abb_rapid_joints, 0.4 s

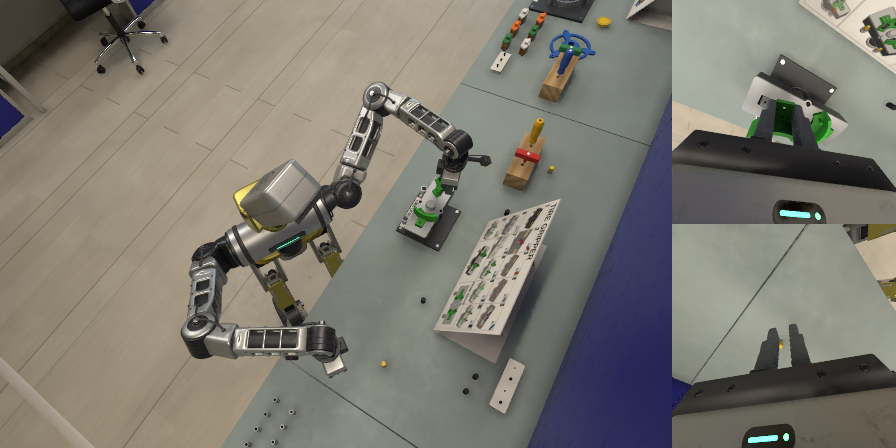R joints 120 14 -101 76 -61 93 156, 463 -31 177, 0 0 -100, -100 9 0, 16. L joints 51 136 -44 111 -59 93 33, 179 517 176, 0 0 -100, 71 -70 0, 23. Torso joints 303. Base. Camera 720 13 1316, -47 11 -88, 45 88 -13
T_ROB_R: MoveAbsJ [119.5,13.7,-101.0,76.5,-61.4,93.4,155.9], vmax, fine, tool0;
T_ROB_R: g_MoveTo 15.6;
T_ROB_L: MoveAbsJ [50.8,135.8,-44.4,111.5,-59.2,93.4,33.2], vmax, fine, tool0;
T_ROB_L: g_MoveTo 22.7;
Set_torso [303.1];
Set_base [0.0,0.0,0.0];

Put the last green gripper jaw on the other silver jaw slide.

T_ROB_R: MoveAbsJ [119.6,13.6,-101.0,76.3,-61.4,93.5,155.8], vmax, fine, tool0;
T_ROB_L: MoveAbsJ [55.3,137.2,-48.2,113.9,-60.9,93.8,63.8], vmax, fine, tool0;
T_ROB_L: g_MoveTo 0.0;
Set_torso [302.1];
